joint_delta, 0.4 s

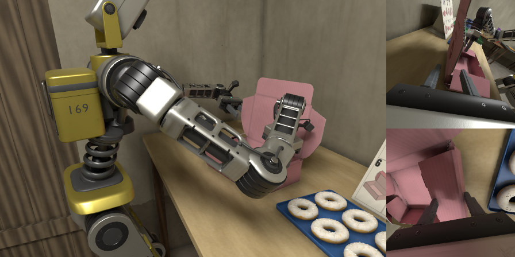R joints 41 38 -38 95 -114 99 -146, 460 -198 81, -1 26 -97, 6 -96 -26, 63. L joints 65 23 -56 32 129 -88 -85, 577 122 153, -8 -94 -32, -98 1 21, 46. Torso joints 427. Base. Camera -119 -773 477, 43 84 -32, 88 -47 -5

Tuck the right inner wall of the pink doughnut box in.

R498500498498498501499499 L483479468543514566516498 B500500500
